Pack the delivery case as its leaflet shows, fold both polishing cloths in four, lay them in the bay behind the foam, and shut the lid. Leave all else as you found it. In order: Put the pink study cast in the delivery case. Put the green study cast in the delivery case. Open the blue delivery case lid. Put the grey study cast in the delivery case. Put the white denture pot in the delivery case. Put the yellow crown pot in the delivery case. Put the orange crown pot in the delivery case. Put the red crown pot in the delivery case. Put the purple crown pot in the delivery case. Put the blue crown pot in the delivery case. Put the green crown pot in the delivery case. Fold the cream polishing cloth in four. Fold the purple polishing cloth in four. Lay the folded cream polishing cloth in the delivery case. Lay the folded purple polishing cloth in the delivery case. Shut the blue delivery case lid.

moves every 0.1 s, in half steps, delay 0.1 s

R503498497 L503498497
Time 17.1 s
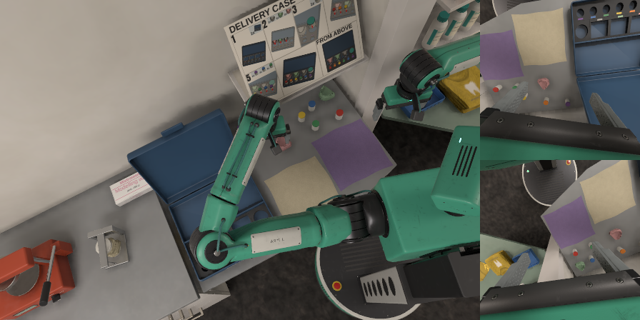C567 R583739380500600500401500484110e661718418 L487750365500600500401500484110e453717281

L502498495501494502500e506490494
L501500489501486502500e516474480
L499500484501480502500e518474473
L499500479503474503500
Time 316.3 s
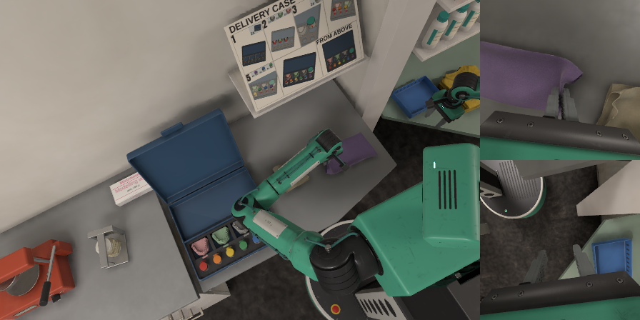C567 R641817411488599494456500590046e728735374 L541835381507600505411509455006e466794318

L499480496
L499492498503500497500
hold
hold
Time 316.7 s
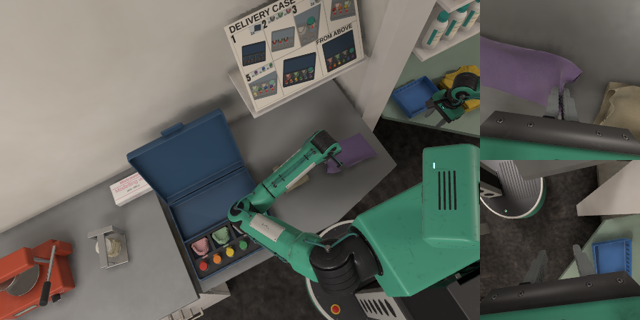C567 R641817411488599494456500590046e728735374 L541831381513599509412516456006e464794316

hold
L497484497504500492500
L496468495507500483500
L494462494508500480500
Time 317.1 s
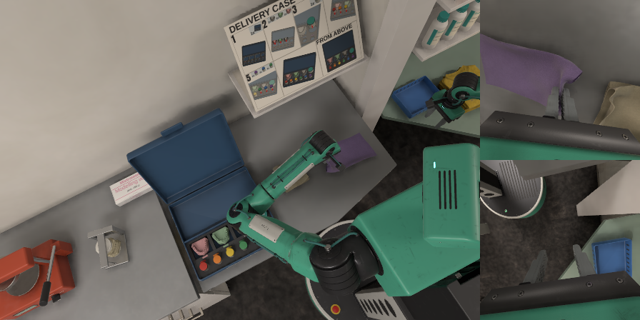C567 R641817411488599494456500590046e728735374 L541828381520597511413523456006e462793314

L492464494509500482500
L492466494511500482500
L492466494511500482490
L492472494507500485500
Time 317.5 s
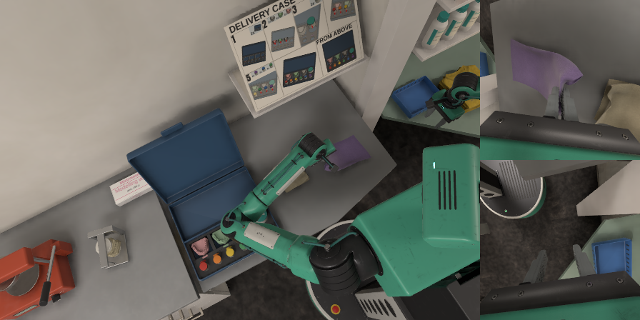C567 R641817411488599494456500590046e728735374 L539820380533593518417537459005e457793306

L494482496505500490500
L497492497
hold
hold
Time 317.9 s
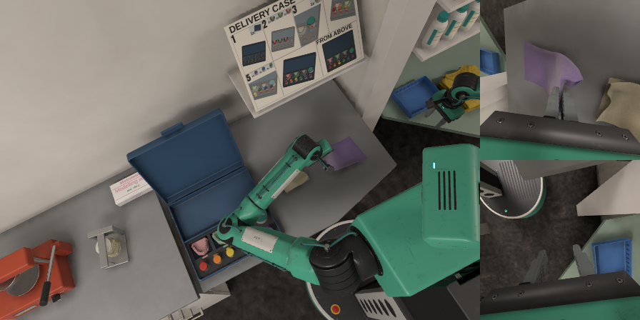C567 R642817411488599494456500590046e728735374 L538818380537591520419542459005e456793304

hold
L499498496
hold
L504498501499500503500
L512500504496500508500
L520502508494500513500
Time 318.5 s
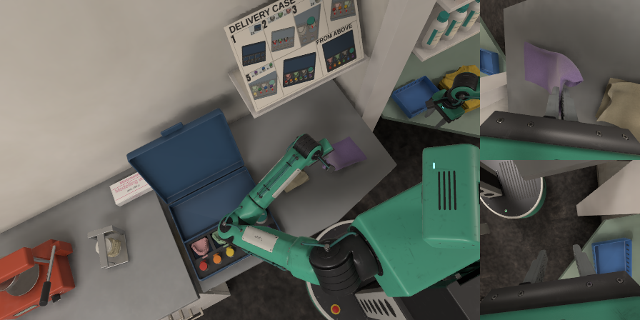C567 R641817411488599494456500590046e728735374 L540818380534592519418539459005e457792307

L525502510493500517500
L527500512494500519500e530486562
L525500510494500519500
L524502509491500518500
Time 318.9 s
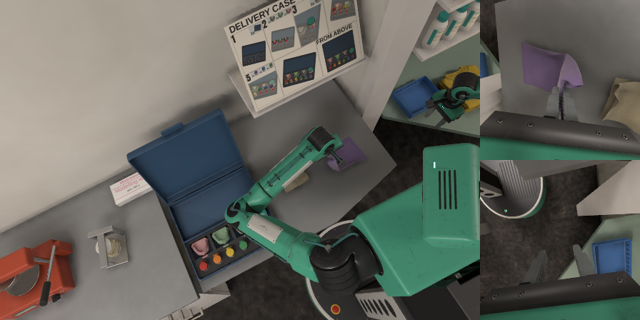C567 R642817411488599494456500590046e728735374 L546819383521597514413525457005e464790319

L524502509491500518500
L525502510493500517500
L525504510493500517500
L525504510495500517500
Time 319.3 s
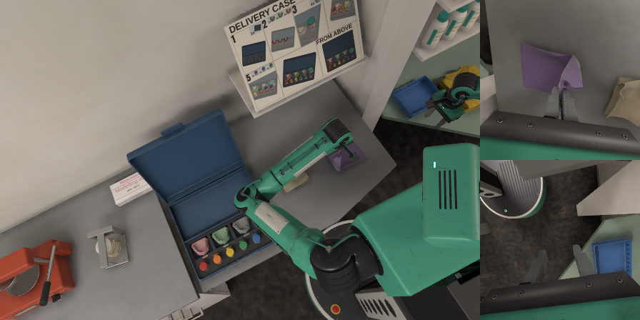C567 R641817411488599494456500590046e728735374 L551820386508599508411511456005e472788331

L527506510494500515500e536478549
L527508510494500515500e529464553
L525508510494500515500e529456553
L525508510494500515500e532456550
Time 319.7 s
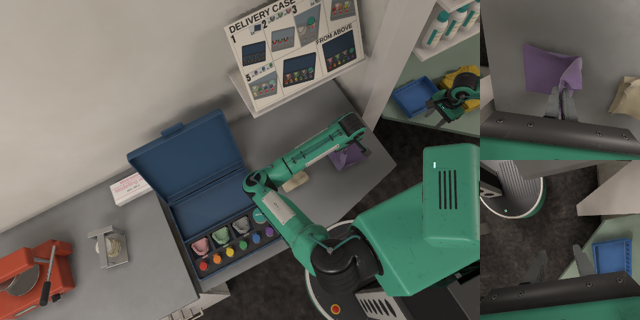C567 R641817411488599494456500590046e728735374 L557822388498600504410499456005e478784339

L524510509493500515500e534456550
L522512509494500513500e534458543
L522512509496500512500e537472534
L522514507497500510500e541490526
